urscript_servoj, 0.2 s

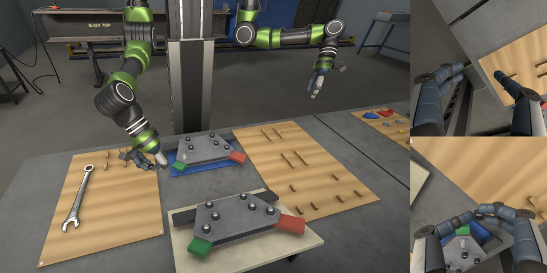R joints 15 7 78 38 -69 107, 536 -277 69, 0 -1 -100, -66 -75 0, 11, tips 0 -16 129, 12 8 130, -12 15 130. L joints 52 -6 108 40 -97 101, 349 451 164, -1 0 -100, 83 -56 -1, 55, tips 0 37 146, 12 -35 146, -12 -36 146. Torso joints 843. Base. Camera 969 -243 537, -74 24 -63, 28 96 4
servoj([0.2580, 0.1245, 1.3564, 0.6585, -1.2061, 1.8719]) # right
rq_move(234) # right
set_thumb([0.000, -0.016, 0.129]) # right
set_index([0.012, 0.008, 0.130]) # right
set_middle([-0.012, 0.015, 0.130]) # right
servoj([0.9116, -0.1006, 1.8869, 0.7002, -1.7011, 1.7564]) # left
rq_move(144) # left
set_thumb([0.000, 0.037, 0.146]) # left
set_index([0.012, -0.035, 0.146]) # left
set_middle([-0.012, -0.036, 0.146]) # left
set_torso([0.843])
set_base([0.000, 0.000, 0.0000])

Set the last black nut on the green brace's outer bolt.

servoj([0.1191, 0.0170, 1.4852, 0.6222, -1.1516, 1.9914]) # right
rq_move(241) # right
set_thumb([0.000, -0.014, 0.128]) # right
set_middle([-0.012, 0.012, 0.129]) # right
rq_move(143) # left
set_base([0.000, 0.000, 0.0001])
